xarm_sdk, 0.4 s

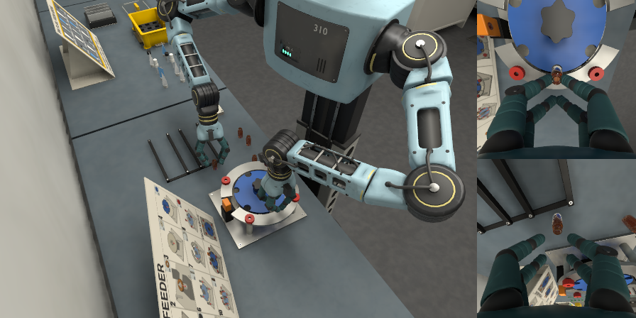R 300 -178 922, 20 28 -94, -81 59 0, 32, tips 18 -24 131, 19 24 131, -19 24 131, -19 -24 131. L 320 106 981, 0 1 -100, -95 31 0, 8, tips 19 12 131, 19 -12 131, -19 -6 130, -19 6 130. Base. Camera 742 396 1753, -46 -47 -76, -70 71 -2
right.set_servo_cartesian([299.8, -178.1, 921.6, 180.0, 20.0, -125.9])
right.set_gripper_position(241)
right.move_thumb(18.5, -24.2, 130.9)
right.move_index(18.6, 23.6, 131.4)
right.move_middle(-18.6, 23.6, 131.0)
right.move_ring(-18.6, -24.1, 131.3)
left.set_servo_cartesian([320.3, 105.8, 981.0, 179.8, 0.4, -108.1])
left.set_gripper_position(64)
left.move_thumb(18.9, 12.4, 131.0)
left.move_index(18.6, -12.1, 131.4)
left.move_middle(-18.6, -5.8, 130.3)
left.move_ring(-18.6, 6.4, 130.3)
base.move(0.0, 0.0, 0.0)

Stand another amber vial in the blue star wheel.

right.set_servo_cartesian([299.6, -178.7, 916.9, 180.0, 20.0, -125.9])
right.set_gripper_position(242)
right.move_thumb(18.5, -24.4, 131.2)
right.move_index(18.6, 24.5, 131.6)
right.move_middle(-18.6, 23.8, 131.2)
right.move_ring(-18.6, -23.6, 131.5)
left.set_servo_cartesian([319.1, 103.5, 979.2, 179.8, 0.2, -108.1])
left.set_gripper_position(0)
left.move_thumb(18.9, 7.9, 129.0)
left.move_index(18.6, -3.2, 128.2)
left.move_middle(-18.6, -0.5, 127.9)
left.move_ring(-18.6, 1.0, 127.9)
